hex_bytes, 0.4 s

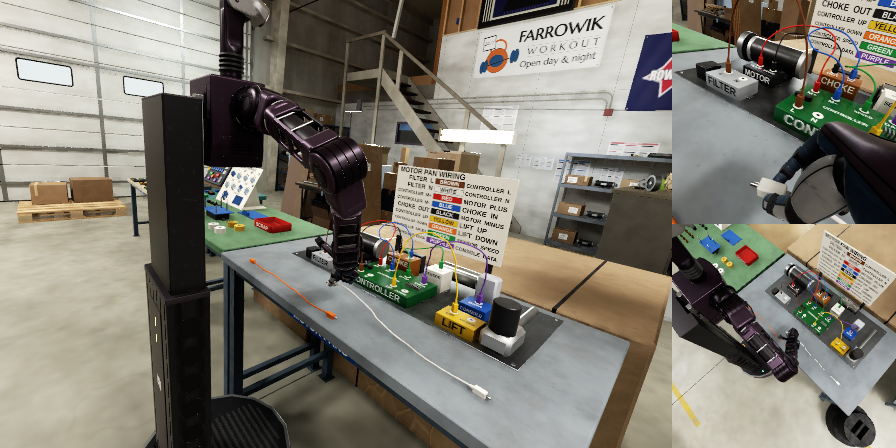R 27 398 891, -38 88 29, 60 0 80, 3, tips 13 27 104, 13 48 105, 6 37 55, -8 34 50, -18 33 45. Base. Camera 463, 2 24 97, 100 -8 0

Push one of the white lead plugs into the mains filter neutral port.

9D39298098D154D5CBFFF8027D08157FA83781980180E7F180180B7F47FC80C7F5800800800
